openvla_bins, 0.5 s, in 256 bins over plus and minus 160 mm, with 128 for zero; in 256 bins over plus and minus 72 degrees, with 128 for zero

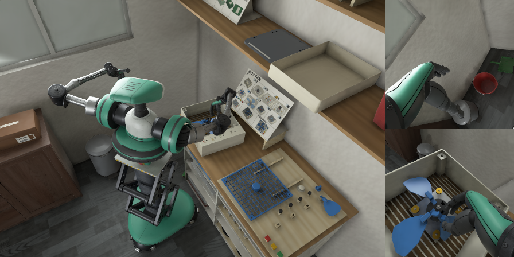R 159 -92 1944, -5 91 41, -69 -33 64, 26, tips 15 26 125, 24 67 125, 6 67 125, -10 40 66, -22 39 60. L -485 -310 1862, 0 67 75, -1 75 -67, 96, tips 15 12 123, 21 -106 124, 4 -106 125, -13 -107 122, -28 -104 102. Base. Camera 2271, -1 -67 -74

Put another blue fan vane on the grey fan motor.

129 140 132 127 128 128 69 128 128 128 128 128 128 128 128 128 128 128 128 128 128 128 128 128 128 128 128 128 255 128 128 128 128 128 128 128 128 128 128 128 128 128 128 128 128 128 128
